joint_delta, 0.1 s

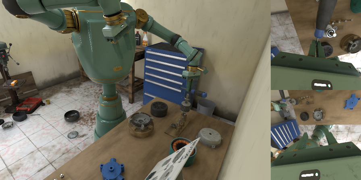R joints 111 41 -97 100 149 -94 64, 426 -121 513, -8 35 -93, 36 -87 -35, 56. L joints 38 56 -50 95 92 -90 50, 440 344 210, 11 -12 -99, -11 -99 11, 5. Torso joints 518. Base. Camera 971 -457 676, -72 52 -47, 58 82 1

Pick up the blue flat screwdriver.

R491460508490475581571500 L488511518546507535433495 B500500500
